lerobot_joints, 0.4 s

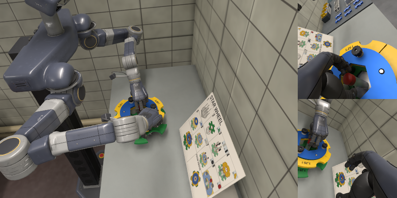R joints 99 97 -86 106 141 -65 -63, 373 -299 314, 10 19 -98, 46 86 21, 63, tips 15 8 124, 23 86 125, 7 85 125, -10 40 66, -21 39 60. L joints 32 71 -100 120 58 -56 17, 315 -38 163, 1 0 -100, -26 97 0, 40, tips 16 -19 124, 24 -74 126, 6 -74 125, -10 -40 65, -22 -40 59. Torso joints 691. Base. Camera 396 -831 974, -2 72 -69, 100 -4 -7
{"right_j1.pos": 98.6, "right_j2.pos": 97.3, "right_j3.pos": -86.4, "right_j4.pos": 106.0, "right_j5.pos": 140.7, "right_j6.pos": -64.6, "right_j7.pos": -63.5, "right_grip.pos": 65, "right_thumb_x.pos": 14.6, "right_thumb_y.pos": 8.0, "right_thumb_z.pos": 123.9, "right_index_x.pos": 23.3, "right_index_y.pos": 85.5, "right_index_z.pos": 125.2, "right_middle_x.pos": 6.5, "right_middle_y.pos": 85.5, "right_middle_z.pos": 124.8, "right_ring_x.pos": -9.5, "right_ring_y.pos": 40.4, "right_ring_z.pos": 66.1, "right_little_x.pos": -21.1, "right_little_y.pos": 38.7, "right_little_z.pos": 59.9, "left_j1.pos": 31.6, "left_j2.pos": 70.8, "left_j3.pos": -99.6, "left_j4.pos": 119.6, "left_j5.pos": 57.8, "left_j6.pos": -55.9, "left_j7.pos": 17.2, "left_grip.pos": 42, "left_thumb_x.pos": 15.5, "left_thumb_y.pos": -19.5, "left_thumb_z.pos": 124.2, "left_index_x.pos": 24.0, "left_index_y.pos": -74.5, "left_index_z.pos": 125.6, "left_middle_x.pos": 5.8, "left_middle_y.pos": -74.4, "left_middle_z.pos": 125.4, "left_ring_x.pos": -10.3, "left_ring_y.pos": -40.4, "left_ring_z.pos": 65.5, "left_little_x.pos": -21.5, "left_little_y.pos": -39.6, "left_little_z.pos": 58.9, "t1.pos": 691.2, "forward.pos": 0.0, "left.pos": 0.0, "turn_left.pos": 0.0}

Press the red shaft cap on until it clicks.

{"right_j1.pos": 98.6, "right_j2.pos": 97.3, "right_j3.pos": -86.3, "right_j4.pos": 106.0, "right_j5.pos": 140.7, "right_j6.pos": -64.7, "right_j7.pos": -63.4, "right_grip.pos": 65, "right_thumb_x.pos": 14.9, "right_thumb_y.pos": 7.5, "right_thumb_z.pos": 123.8, "right_index_x.pos": 23.3, "right_index_y.pos": 85.5, "right_index_z.pos": 125.2, "right_middle_x.pos": 6.3, "right_middle_y.pos": 85.9, "right_middle_z.pos": 124.7, "right_ring_x.pos": -9.6, "right_ring_y.pos": 40.5, "right_ring_z.pos": 66.2, "right_little_x.pos": -21.4, "right_little_y.pos": 39.2, "right_little_z.pos": 59.6, "left_j1.pos": 30.5, "left_j2.pos": 74.8, "left_j3.pos": -94.9, "left_j4.pos": 121.2, "left_j5.pos": 63.0, "left_j6.pos": -58.4, "left_j7.pos": 18.3, "left_grip.pos": 42, "left_thumb_x.pos": 15.1, "left_thumb_y.pos": -19.0, "left_thumb_z.pos": 124.9, "left_index_x.pos": 24.0, "left_index_y.pos": -74.4, "left_index_z.pos": 125.6, "left_middle_x.pos": 5.8, "left_middle_y.pos": -74.7, "left_middle_z.pos": 125.2, "left_ring_x.pos": -10.3, "left_ring_y.pos": -40.4, "left_ring_z.pos": 65.1, "left_little_x.pos": -21.4, "left_little_y.pos": -38.6, "left_little_z.pos": 60.0, "t1.pos": 690.9, "forward.pos": -0.1, "left.pos": -0.1, "turn_left.pos": 0.0}
